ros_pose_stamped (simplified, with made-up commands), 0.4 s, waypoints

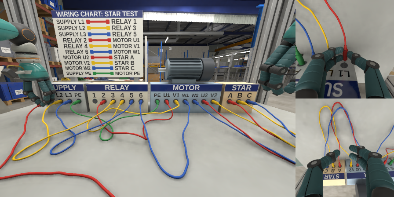R 441 -311 148, 23 0 -97, 1 100 0, 22, tips 0 -20 146, 12 19 147, -12 19 147. L 602 420 63, 4 -1 -100, 1 100 0, 7, tips 0 13 145, 12 -11 146, -12 -10 146. Base. Head 0 15. Camera 199 0 184, 97 0 -26, 0 -100 0
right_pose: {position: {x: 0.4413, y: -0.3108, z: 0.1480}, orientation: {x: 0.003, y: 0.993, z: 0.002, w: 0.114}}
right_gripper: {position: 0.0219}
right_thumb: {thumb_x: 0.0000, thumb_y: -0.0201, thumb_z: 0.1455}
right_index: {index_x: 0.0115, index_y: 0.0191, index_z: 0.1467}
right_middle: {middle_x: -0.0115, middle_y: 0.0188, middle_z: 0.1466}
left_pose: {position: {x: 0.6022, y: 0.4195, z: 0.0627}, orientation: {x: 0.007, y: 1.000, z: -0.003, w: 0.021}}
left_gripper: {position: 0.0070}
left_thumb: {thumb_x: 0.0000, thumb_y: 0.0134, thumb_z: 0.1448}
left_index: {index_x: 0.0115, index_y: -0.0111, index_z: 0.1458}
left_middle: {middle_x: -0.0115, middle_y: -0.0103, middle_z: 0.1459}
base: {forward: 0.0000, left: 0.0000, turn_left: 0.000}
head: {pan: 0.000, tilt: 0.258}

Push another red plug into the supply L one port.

right_pose: {position: {x: 0.4414, y: -0.3109, z: 0.1477}, orientation: {x: 0.003, y: 0.993, z: 0.002, w: 0.114}}
right_gripper: {position: 0.0223}
right_thumb: {thumb_x: 0.0000, thumb_y: -0.0208, thumb_z: 0.1452}
right_index: {index_x: 0.0115, index_y: 0.0187, index_z: 0.1468}
right_middle: {middle_x: -0.0115, middle_y: 0.0189, middle_z: 0.1465}
left_pose: {position: {x: 0.6080, y: 0.4180, z: 0.0629}, orientation: {x: 0.017, y: 1.000, z: -0.003, w: 0.021}}
left_gripper: {position: 0.0000}
left_thumb: {thumb_x: 0.0000, thumb_y: 0.0011, thumb_z: 0.1394}
left_index: {index_x: 0.0115, index_y: -0.0018, index_z: 0.1423}
left_middle: {middle_x: -0.0115, middle_y: 0.0006, middle_z: 0.1409}
base: {forward: -0.0002, left: -0.0001, turn_left: 0.000}
